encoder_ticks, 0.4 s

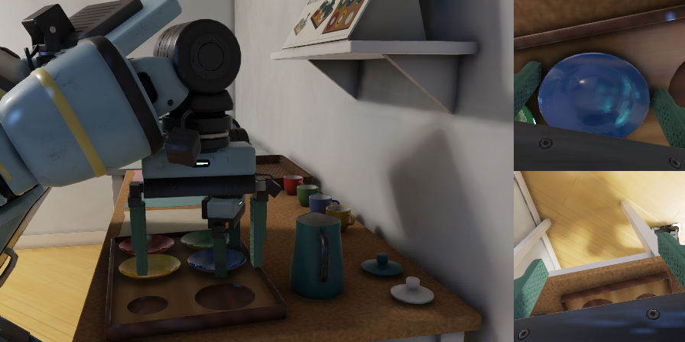R joints 154 88 -93 104 -82 115 -73, 392 -531 181, 0 0 -100, -100 0 0, 110. L joints 120 -14 -82 69 82 -96 61, 473 -157 32, 0 0 -100, -35 -94 0, 110. Torso joints 281. Base. Camera 352 -1037 378, 19 96 -20, 98 -20 0
3802,3053,990,3230,1110,3362,1222,110,3408,1888,1109,2828,2979,955,2748,110,281,0,0,2048

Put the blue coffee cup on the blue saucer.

3803,3053,991,3230,1111,3363,1222,110,3443,1913,1125,2838,3009,936,2734,110,281,0,0,2048
